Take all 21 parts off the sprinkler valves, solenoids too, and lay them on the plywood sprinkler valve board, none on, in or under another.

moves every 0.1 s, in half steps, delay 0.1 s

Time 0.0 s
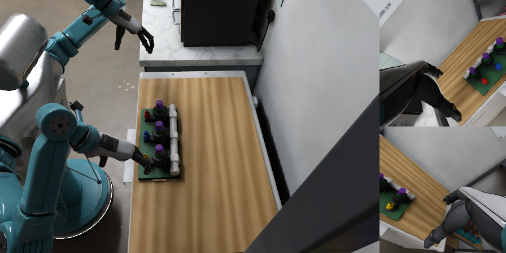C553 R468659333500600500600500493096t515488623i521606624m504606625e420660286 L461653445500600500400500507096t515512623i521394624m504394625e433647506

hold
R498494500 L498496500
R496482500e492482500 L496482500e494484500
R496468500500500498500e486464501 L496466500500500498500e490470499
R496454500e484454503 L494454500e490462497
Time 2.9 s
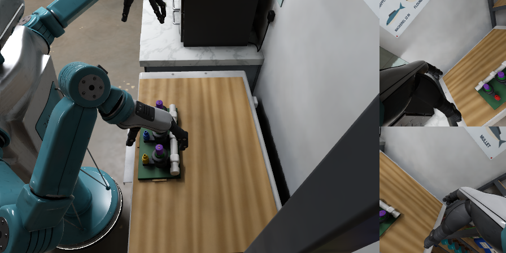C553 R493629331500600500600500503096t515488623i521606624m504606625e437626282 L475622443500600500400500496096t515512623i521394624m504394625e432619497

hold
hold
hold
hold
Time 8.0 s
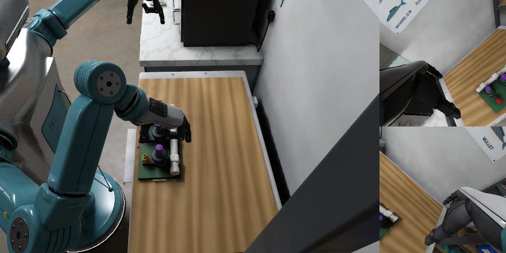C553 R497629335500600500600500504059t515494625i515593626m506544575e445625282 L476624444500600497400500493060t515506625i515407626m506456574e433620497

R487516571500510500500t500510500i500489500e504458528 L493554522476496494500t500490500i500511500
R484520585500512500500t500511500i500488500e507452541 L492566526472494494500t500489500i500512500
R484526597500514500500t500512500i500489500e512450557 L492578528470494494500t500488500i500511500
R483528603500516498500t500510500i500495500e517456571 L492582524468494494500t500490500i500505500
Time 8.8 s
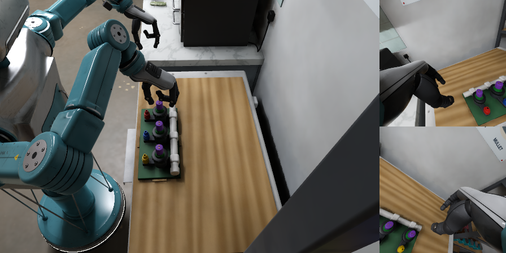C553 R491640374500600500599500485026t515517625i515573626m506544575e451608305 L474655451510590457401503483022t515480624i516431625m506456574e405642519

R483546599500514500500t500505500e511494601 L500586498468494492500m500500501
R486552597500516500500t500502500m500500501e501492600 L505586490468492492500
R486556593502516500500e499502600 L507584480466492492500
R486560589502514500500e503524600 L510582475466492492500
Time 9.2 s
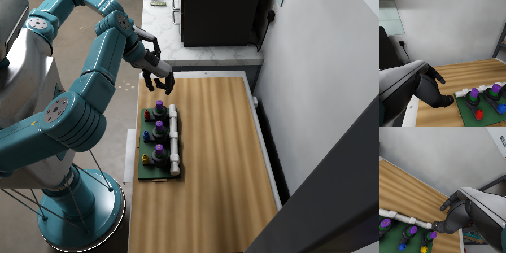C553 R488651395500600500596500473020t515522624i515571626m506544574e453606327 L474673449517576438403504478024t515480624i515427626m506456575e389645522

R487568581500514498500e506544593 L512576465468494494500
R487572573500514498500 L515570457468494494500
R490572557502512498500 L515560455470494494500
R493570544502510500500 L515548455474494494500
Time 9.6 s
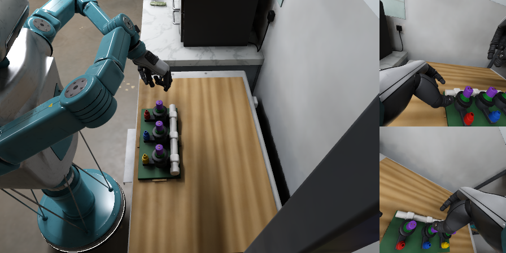C553 R485666412500600500593500463020t515522624i515571626m506544574e454613347 L477688440523559422404502473023t515480624i515427626m506456575e391651522

R496566530500510500500e505554540 L515536459478494495500
R497560520500508500500 L514528463480496495500
R497550510500506498500 L512520471486496497500
R500538504500504498500 L510514475490498497500
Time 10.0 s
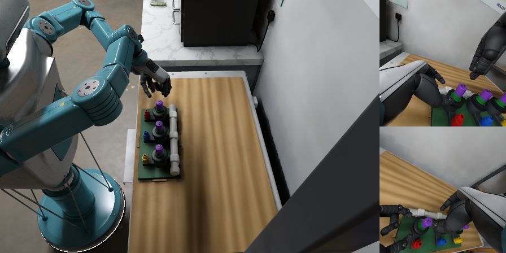C553 R484679418500600500590500457020t515522624i515571626m506544574e454624356 L480695431527545415405500469023t515480624i515427626m506456575e396663519

R498528500e506526500 L507510482
R500518500e506524498 L505508488
hold
L500500498
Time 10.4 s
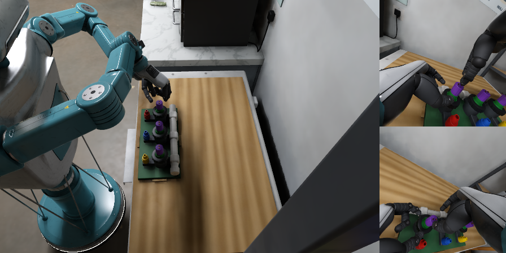C553 R484685419500600500590500456020t515522624i515571626m506544574e455629357 L481697427528542414405500469023t515480624i515427626m506456575e398669516

hold
hold
R500506498 L502502494
R500514498 L503506488500498500500
R500524500e506528496 L505512480
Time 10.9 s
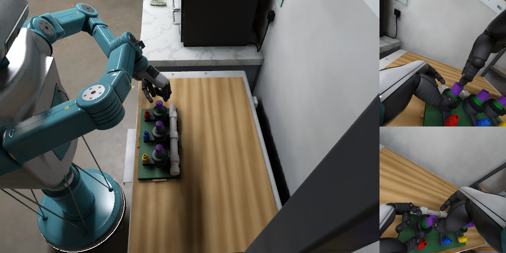C553 R484685418500600500590499456020t515522624i515571626m506544574e455629357 L481697427528542414405500469023t515480624i515427626m506456575e399669516

R498530500e508540497 L508514474
R500530500 L510512475
R500524500 L507508478
R498518500 L505506486
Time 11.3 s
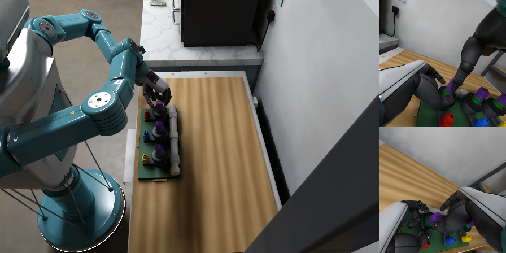C553 R484691418500600500590500456020t515522624i515571626m506544574e457635357 L483700422529542414405500468023t515480624i515427626m506456575e402675513

R498512500 L503506492
L502502496
hold
L500500500
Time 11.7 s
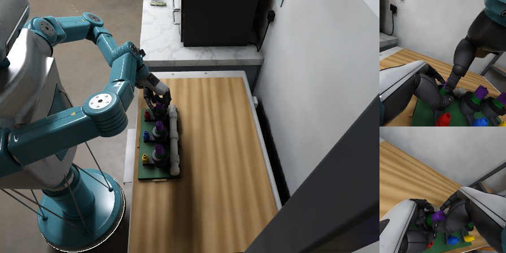C553 R484693418500600500590500456020t515522624i515571626m506544574e457637357 L483701420529542414405500468023t515480624i515427626m506456575e404677512

hold
Rt500503500i500497500 Lt500496500i500504500
Rt500505500i500494500 Lt500494500i500506500
Li500506500
R502500500t500504500i500494500 Lt500495500i500506500
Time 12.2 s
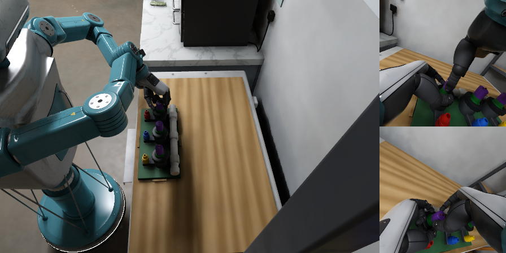C553 R484693418500600500590500456015t515526624i516568626m506544574e457637357 L483701420529542414405500468017t515476624i515431626m506456575e404677511

Rt500499500i500494500 Lt500496500i500506500
Ri500494500 Lt500495500i500506500
Rt501516496i502485495m500500499 Lt500499499i500503499
Rt503533488i505471486m500500497 Lt501483495i502517494m500500498
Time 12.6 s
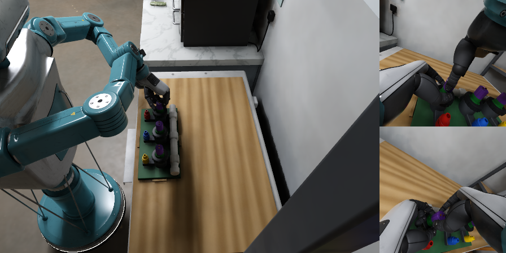C553 R484693418501600500590499456013t515525624i515563626m506544574e457636357 L483701420529542414405500468012t515473625i515436626m506456575e404677512

R498500500t505544478i508461476 L500500498t503467487i506531485m500500497
Ri508462477m500500497 Lt505457479i508540477m500500497
R500500500502498502500t506543478i508461477m500500497 Lm500500497
R500500500502484502500i508461477m500500497 Li508539477m500500497
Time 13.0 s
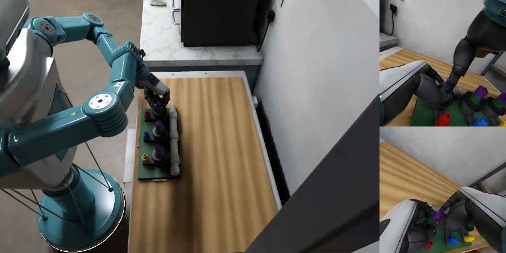C553 R484693418500600500590500456009t515529624i516562625m506544571e457637357 L483701420529542414405500468009t515471624i516438625m506456572e404677511

R500500500500466500500t506542479m500500497e514510467 Lt505458479m500500497
R500500500500442500500e522516445 Lm500500497
R500500500500418502500m500500497e525524423
R500500500500402500500 L500500498500500500500m500500497
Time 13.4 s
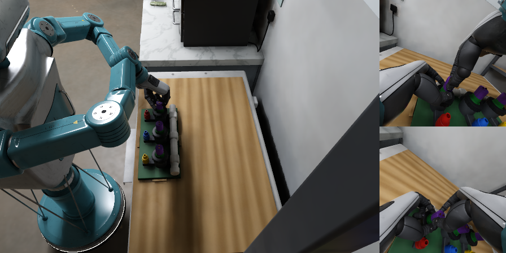C553 R484693418500600500599500487009t520529624i515562625m506544567e459638350 L483701420529542414405500468009t516471624i516438625m506456568e404677511

R500500502502396500500t498542479m500500497e518514409
R498500504502400502500 Lm500500497
R498500504502412502500t492540479i509460476m500501498
R498500504502436500500 Lt505457478m500499497
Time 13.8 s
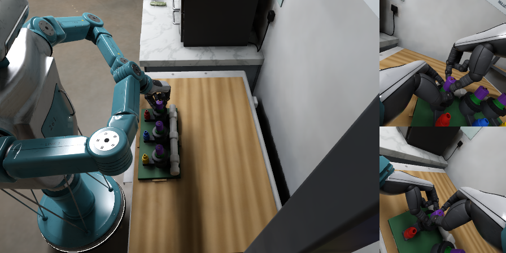C553 R484693418500600500583500556007t525530624i515562625m506544564e463641332 L484701420530542414406500467009t516472624i516439625m507456565e403677511

R500500502502462500500t492535484i507464481m500501498
R500500500500482500500t494529489i506470486
Rt494522492i504476490m500500498 L500498500
Rt498525491i505475490m500500499
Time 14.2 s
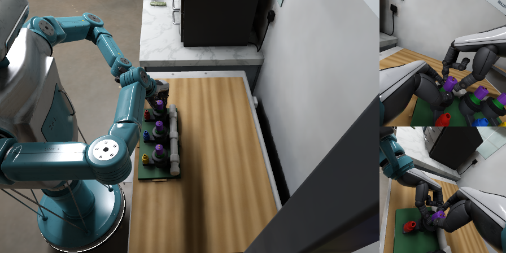C553 R484693419500600500566500575010t515528624i515562625m506545562e463642327 L484701420529542414405500468010t516471624i516438625m507455563e404677511

Rt500523492i504477491
Rt501520494i504481493m500500501 Lt503467486i506531485
Rt500507498i501493498 Lt501488497i502511497
Rt500499500i500501500m500499500 L500498502t500501500i500499500
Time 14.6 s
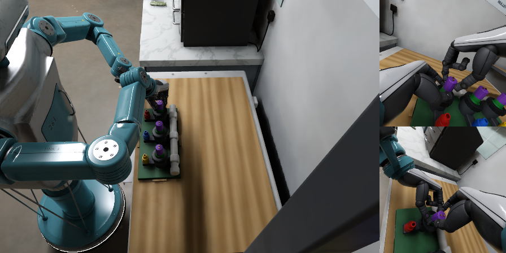C553 R484693419500600500566500575011t513528624i516562625m506545562e463642327 L484701420529542414405500468010t516471624i515438625m507455563e404677511

R502500498t500499500i499501500m500500499 Lt500501500
R502498498t500499500i500501500 L500498502t500501500i500499500
R502490498t500498500i500502500 L495496510t500501500i500499500
R500480500t500495500i500505500m500500502 L493492520t500505500i500495500m500500502
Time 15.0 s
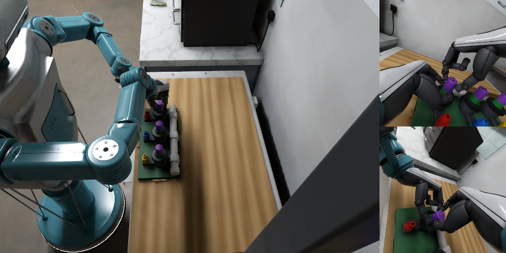C553 R484693418500600500566500575014t513526624i515565626m506545561e463642327 L483700420529542414405500468014t515474625i515435625m507455563e404676511

R500466500t501493500i500509500m500498507 L488484533t500506500i500492500
R500454498502500502500t502495500i500507500m500499508 L483476541502502500500t500504500i500495500m500502507
R501454480510506507500t501498500m500499509 L486460533514510499500t500501500m500502508
R503462460519514509500t501500500 L491446513524520496500t500499500m500501507
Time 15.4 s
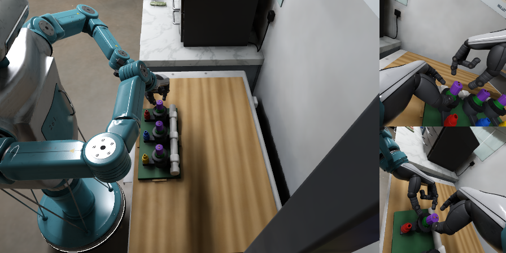C553 R484685418499600502567499575024t515520624i515573626m506544568e463638326 L481696428528544415405501469021t515479625i515429625m507457568e399670516

R506476442525518512500m500500504 L499444486528524494500m500500505
R506490434527520514500 L503450462528524494500m500500502
R506498434527520516500 L505462448530524496500m500499502e565476484
R506502432527518516500 L508470442530524496500e574480477
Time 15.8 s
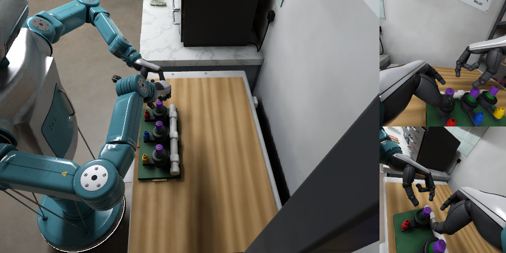C553 R485680406492597521577492564024t515520624i515574626m506543573e461641310 L480686424517560422401510486020t515478625i515429625m507457573e404659518

R504504432527518514500m500500501 L510476439530524494500e578484469
R504506432527520514500 L508480434530524494500
R504510432527520514500 L508482434530524494500
R504510434527518514500 L510486435530524494500
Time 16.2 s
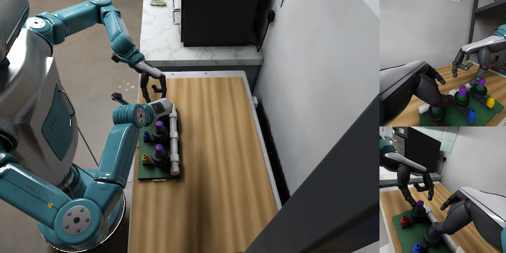C553 R485681392487590542586489550024t515520624i515574626m507543574e454648291 L481681411507576435401515507021t515478625i516429625m507456574e420655511

R504512434527518514500 L510488433528524496500
R504514434527518514500 L510490433528522496500
R504516434527518514500 L510492433530522494500e569462430
R504518434527520514500 L510494433530524494500e563458426
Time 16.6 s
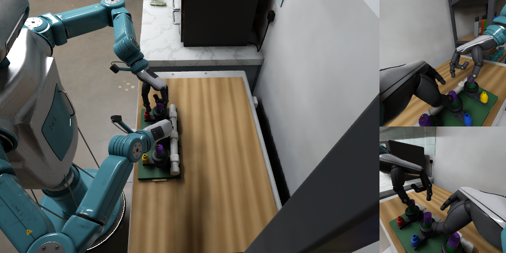C553 R486683379486578561593488535024t515520624i515574626m507543574e442655275 L483680397500588453405515528021t515478625i516429625m507456574e436651498

R504520436527520514500 L510496435528524494500e555462423
R502524438527518514500 L510500435528524494500
R504526438527518514500 L510502433528524494500
R504532442527520514500 L510504433528522494500
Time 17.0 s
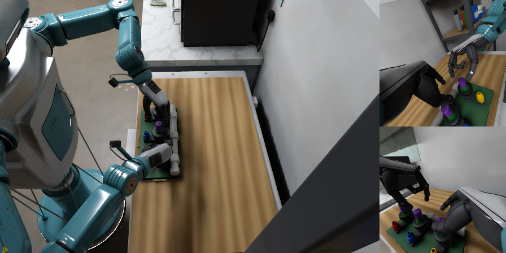C553 R487687366489562578598492520024t515520624i515574626m507543574e428658265 L485680383497596474413511547021t515478625i516429625m507456574e448642482

R503544456527520514500 L510510435530522494500
R501552478527518512500 L508520438528522494500
R499546508519514509500 L507532454522518495500
R496534532510508507500 L504544474514512497500
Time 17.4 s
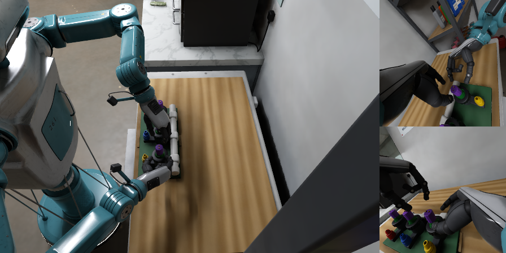C553 R487696359496545589600499505024t515520624i515574626m507543574e419662260 L487683370499600495422502563021t515478625i516429625m507456574e455637462

R497522538504504502500 L501544490506506498500e503512482
R500514532 L500540498
R501510522 L500526500
R499508514 L500518500500500500500
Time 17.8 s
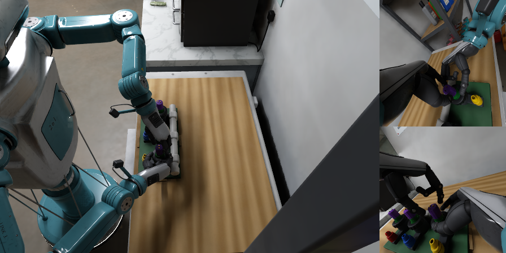C553 R487700366498542591600500503024t515520624i515574626m507543574e419673265 L487692368500600500425500566021t515478625i516429625m507456574e456640457

R499504508 L500508500
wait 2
L500500500
Rt500503500i500496500 Lt500497500i500503500
Rt500505500i500494500 Lt500494500i500505500
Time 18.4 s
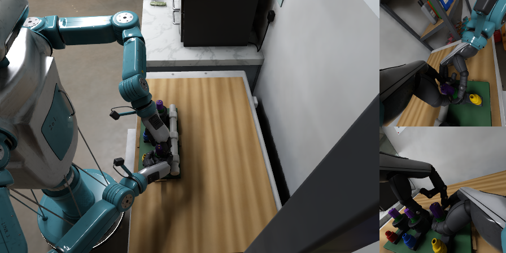C553 R487701367498542591600500502024t515520624i515574626m507543574e419675266 L487693368500600500425500566021t515478625i516429625m507456574e456641457

R502500498t500505500i500494500 L502500500i500505500
Rt500504500i500494500 Lt500495500i500505500
Rt500504500i500494500 Lt500495500i500505500
Rt500504500i500494500 Lt500499500i500501500
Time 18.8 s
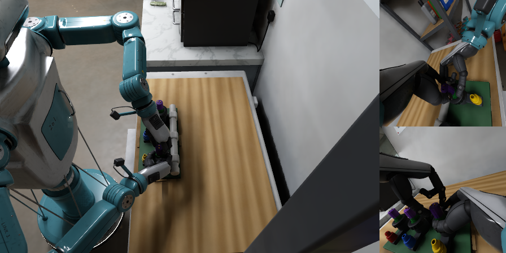C553 R487701367498542591600500502015t515525624i515567626m507543574e419675266 L487693368500600500425500566013t515473625i516434626m507456574e456641457

Rt500504500i500498499 Lt501484495i502516495m500500498
Rt500507498i501490497m500500499 L500500500t503468487i505531486m500500497
Rt502524492i504474490m500500497 Lt505458478i508540477m500500497
Rt504538483i507462480 Lm500500497
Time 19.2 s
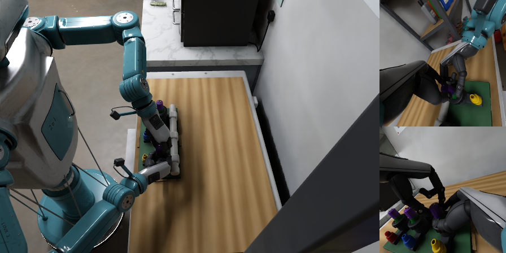C553 R487701367498542591600500502011t515527625i515564626m507543574e419675266 L487693368500600500425500566009t515470624i516436625m507456573e456641457

R500500500t505541480i509460477m500500497 L500498500500498500500t505459479i508541477m500500497
Rt505541479i509460476m500500497 L500498500500484500500i508541477m500500497
Rm500500497 L502498500500466500500m500500497
Rm500500497 L502498500502440500500
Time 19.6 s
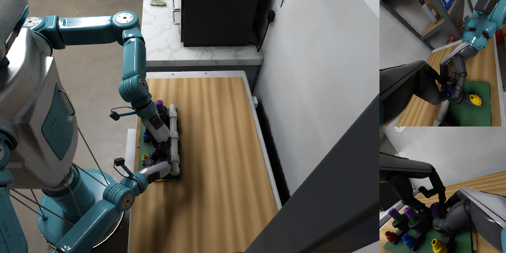C553 R487701367498542591600500503008t516530624i516562625m507544570e419675266 L487693368500600500422500562009t515469624i515436625m507456569e456641456

Rt505539480i509459476m500500497 L502500502502418500500m500500497e504486440
L502500502502402500500
Rm500500497 L502498504500396500500t512459479m500500497
L500498504502400500500
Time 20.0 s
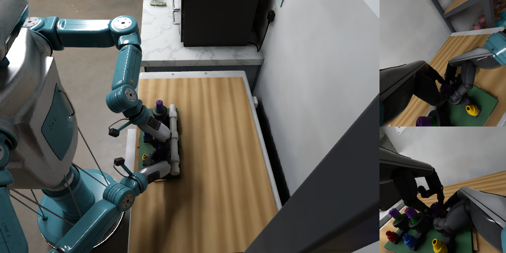C553 R487701368497542591600500503007t515531623i515563626m507544567e420675266 L487694368499600500401499512007t507469623i517437625m507456566e456640445

R502500494m500500497 L500498506502412500500t520459479i506538478m500499498
L498498506502436500500
L498498504502460500500t522459478
Ri509458475m500501499 L498500502502480502500
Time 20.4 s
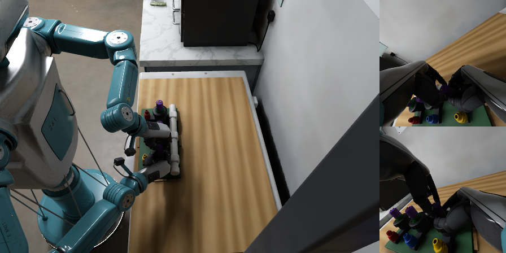C553 R487701368497542591600500503007t515531623i516563626m507544564e420675266 L487693368501600499412500452008t506470623i517439625m507455563e454642429

hold
L500500500t511462482i506532483m500500499
Lt508464484i506531485
Rt504530488i506467484 Lt505471489i505525489
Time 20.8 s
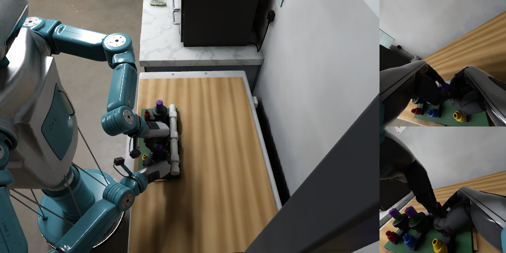C553 R487701368497542591600500503007t515531623i515563626m507545563e420675266 L487693369500600500417500444010t518471624i515438625m507455563e454643427

R500500494t501511497i502488496 Lt499489497i501509497
Rt500499500i500501500 L502498498t497501500i501500500m500500501
Lt497501500i500499500
Rt500499500i500501500 L502498498t498501500i500499500
